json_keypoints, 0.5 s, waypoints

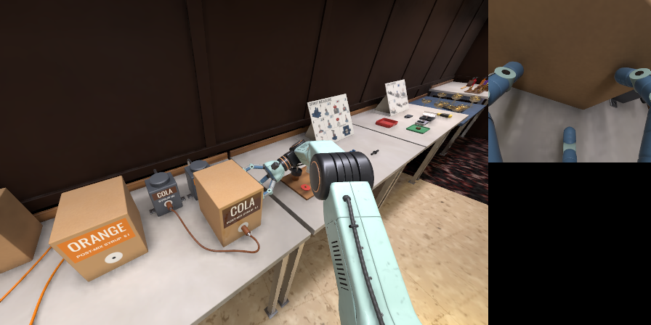R 544 -73 90, 2 89 -45, 100 2 8, 112, tips 0 -65 147, 51 35 145, -57 33 147. Base. Camera 62 169 565, 76 -34 -55, -41 -91 0
{"arm": {"points": [542.7, -180.4, 143.5, 478.6, -74.6, 84.7, 610.3, -71.7, 94.7], "thumb": [0.0, -65.1, 146.8], "index": [51.0, 35.2, 144.9], "middle": [-56.5, 32.6, 147.2]}, "base": [0.0, 0.0, 0.000]}

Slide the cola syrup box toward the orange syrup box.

{"arm": {"points": [568.6, -104.1, 141.2, 482.8, -13.5, 80.8, 618.2, 15.0, 90.5], "thumb": [0.0, -65.3, 146.8], "index": [64.4, 31.8, 146.8], "middle": [-56.8, 32.7, 147.1]}, "base": [0.2, 0.1, 0.001]}
